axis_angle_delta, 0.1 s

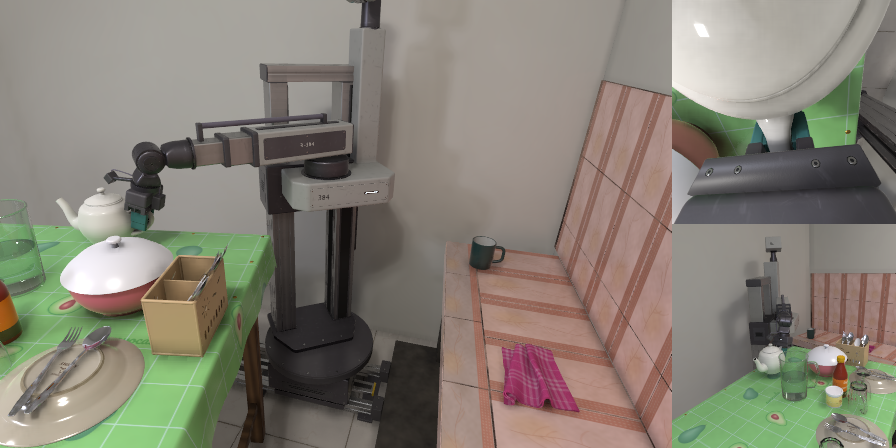R 143 -548 279, -10 -25 -96, -92 40 -1, 17. Base. Camera 1224 -410 729, -85 32 -41, 35 94 3

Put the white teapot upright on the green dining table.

position: 0.0 0.1 0.1; rotation: -0.91 0.41 -0.02 1.9; gripper: 0.0
base: 0.0 0.0 0.0
